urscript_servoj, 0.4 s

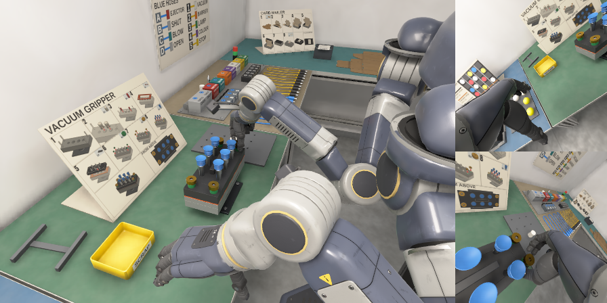R joints -72 53 60 99 -80 -93 43, 466 -108 936, 0 -1 -100, 56 -83 1, 35, tips 15 22 124, 24 72 125, 7 72 125, -10 40 66, -21 39 60. L joints -74 -65 113 130 74 -87 14, 335 357 999, 0 0 -100, -100 0 0, 96, tips 15 12 123, 21 -106 124, 4 -106 125, -13 -107 122, -28 -104 102. Torso joints 556. Base. Camera 210 572 1411, 32 -75 -57, -92 -40 0
servoj([-1.2630, 0.9172, 1.0398, 1.7201, -1.3902, -1.6220, 0.7449]) # right
rq_move(161) # right
set_thumb([0.015, 0.022, 0.124]) # right
set_index([0.024, 0.072, 0.125]) # right
set_middle([0.007, 0.072, 0.125]) # right
set_ring([-0.010, 0.040, 0.066]) # right
set_little([-0.021, 0.039, 0.060]) # right
servoj([-1.2866, -1.1348, 1.9758, 2.2765, 1.2860, -1.5254, 0.2503]) # left
rq_move(0) # left
set_thumb([0.015, 0.012, 0.123]) # left
set_index([0.021, -0.106, 0.124]) # left
set_middle([0.004, -0.106, 0.125]) # left
set_ring([-0.013, -0.107, 0.122]) # left
set_little([-0.028, -0.104, 0.102]) # left
set_torso([0.556])
set_base([0.000, 0.000, 0.0000])

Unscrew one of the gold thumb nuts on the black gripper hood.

servoj([-1.2630, 0.9171, 1.0398, 1.7193, -1.3889, -1.6222, 0.7415]) # right
rq_move(186) # right
set_thumb([0.015, 0.027, 0.124]) # right
set_index([0.024, 0.069, 0.125]) # right
set_middle([0.007, 0.066, 0.125]) # right
set_ring([-0.009, 0.040, 0.066]) # right
servoj([-1.2863, -1.1346, 1.9756, 2.2755, 1.2862, -1.5252, 0.2492]) # left
